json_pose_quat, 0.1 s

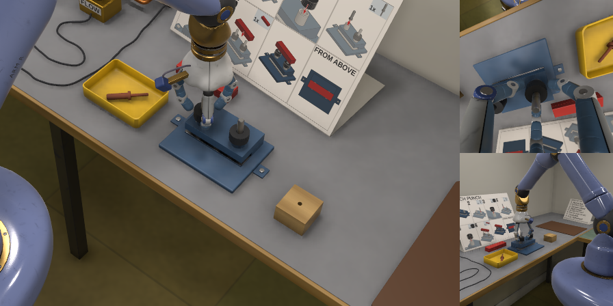R 543 -93 71, 0 0 -100, 74 67 0, 45, tips 0 -31 146, 26 15 147, -27 16 146. Base. Camera -217 -631 1104, 53 33 -78, 60 -79 8
{"arm": {"position": [0.543, -0.093, 0.071], "rotation": [0.001, 0.406, 0.914, -0.002], "gripper": 0.045, "thumb": [0.000, -0.031, 0.146], "index": [0.026, 0.015, 0.147], "middle": [-0.027, 0.016, 0.146]}, "base": [0.000, 0.000, 0.000]}

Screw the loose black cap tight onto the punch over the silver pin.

{"arm": {"position": [0.543, -0.094, 0.071], "rotation": [-0.001, 0.160, 0.987, -0.001], "gripper": 0.046, "thumb": [0.000, -0.030, 0.146]}}
